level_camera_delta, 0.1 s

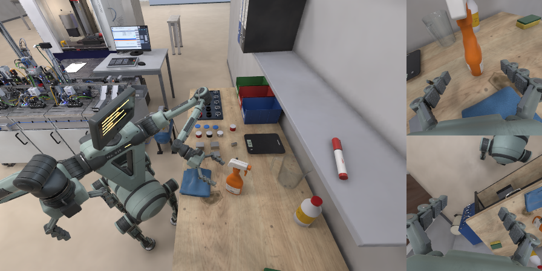R -360 549 223, 0 100 0, 71 0 71, 116. L 53 731 504, 82 45 -35, -39 -1 -92, 114. Camera 826, -2 69 73, 100 4 0

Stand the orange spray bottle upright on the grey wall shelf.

L505503498500500499501
